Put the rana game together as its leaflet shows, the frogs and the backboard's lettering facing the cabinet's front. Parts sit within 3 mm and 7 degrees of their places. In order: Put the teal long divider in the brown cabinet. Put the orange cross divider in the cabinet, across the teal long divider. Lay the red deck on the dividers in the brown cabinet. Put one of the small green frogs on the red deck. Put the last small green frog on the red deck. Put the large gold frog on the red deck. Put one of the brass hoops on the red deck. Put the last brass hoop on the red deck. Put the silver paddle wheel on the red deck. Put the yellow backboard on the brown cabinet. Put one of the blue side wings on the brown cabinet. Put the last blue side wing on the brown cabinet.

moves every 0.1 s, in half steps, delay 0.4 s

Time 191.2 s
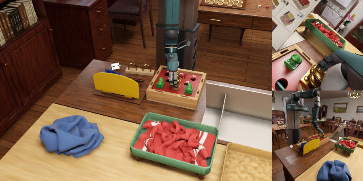C538 R541713543512599497477500403050t515518624i521584625m504582625e537573570

R500484500
R498486501
hold
hold
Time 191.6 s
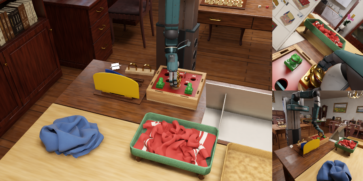C538 R541713543512599497477500403050t515518624i521584625m504582625e537573570

R500498500
hold
R500502500497500499500
R500508500497502499500
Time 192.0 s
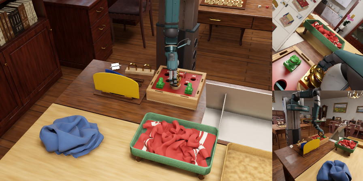C538 R541711543512599497477500403050t515518624i521584625m504582625e537571570

R500510500
R500510500
R500510500
R500498500
hold
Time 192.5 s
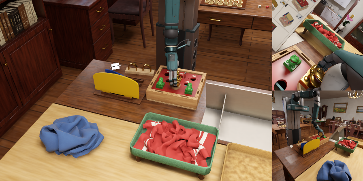C538 R541712543513599496476499403050t515518624i521584625m504582625e537572570

hold
R499498503
hold
hold
